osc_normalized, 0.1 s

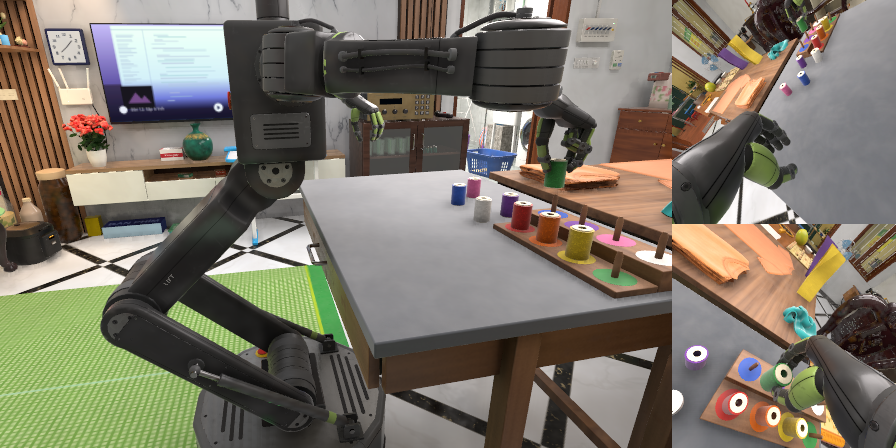R 541 -202 889, 2 -1 -100, 100 -5 2, 27, tips 15 28 124, 24 70 126, 6 68 125, -10 43 56, -22 42 51. L 305 357 889, 7 -6 -100, -76 65 -9, 30, tips 15 -25 124, 21 -69 126, 4 -69 125, -12 -69 122, -28 -72 109. Base. Camera -14 -855 1041, 16 93 -33, 98 -18 -2

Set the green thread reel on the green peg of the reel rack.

[-0.031, -0.133, 0.000, -0.001, -0.003, -0.074, 0.75, 0.000, 0.000, 0.000, 0.000, 0.000, 0.000, 0.000, 0.000, 0.000, 0.000, 0.000, 0.000, 0.000, 0.000, 0.000, 0.000, 0.000, 0.000, 0.000, 0.000, 0.000, 0.38, 0.000, 0.000, 0.000, 0.000, 0.000, 0.000, 0.000, 0.000, 0.000, 0.000, 0.000, 0.000, 0.000, 0.000, 0.000, 0.000, 0.000, 0.000]
